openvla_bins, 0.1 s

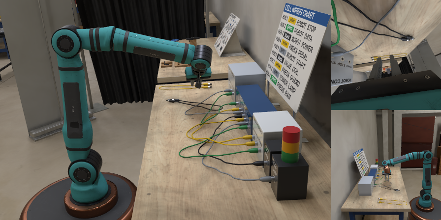R 144 -129 1633, -3 41 91, -99 12 -9, 22. Base. Camera 608, -8 -93 -37

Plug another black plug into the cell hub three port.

126 126 135 127 116 123 52 128 128 128
